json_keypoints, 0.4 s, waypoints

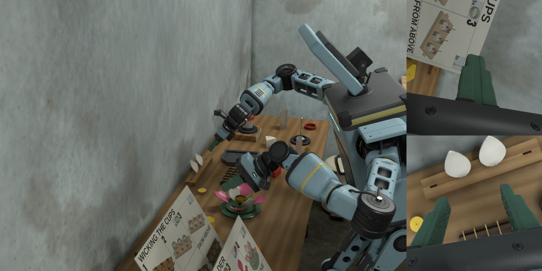R 591 -363 159, 54 -20 -82, -37 -93 -2, 61. L 531 333 341, 82 -8 -57, 57 -4 82, 0. Base. Camera 516 1651 1096, 6 -91 -40, -100 -5 -2
{"right": {"points": [526.8, -339.0, 256.9, 606.5, -325.5, 159.4, 576.4, -400.9, 158.1]}, "left": {"points": [432.3, 341.8, 408.8, 536.4, 332.3, 349.0, 525.1, 333.2, 332.5]}, "base": [0.0, 0.0, 0.000]}

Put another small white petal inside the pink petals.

{"right": {"points": [558.2, -405.0, 198.0, 637.4, -383.1, 101.6, 616.2, -461.5, 100.6]}, "left": {"points": [432.5, 341.8, 409.1, 536.6, 332.4, 349.3, 525.3, 333.2, 332.8]}, "base": [0.0, -0.1, 0.000]}
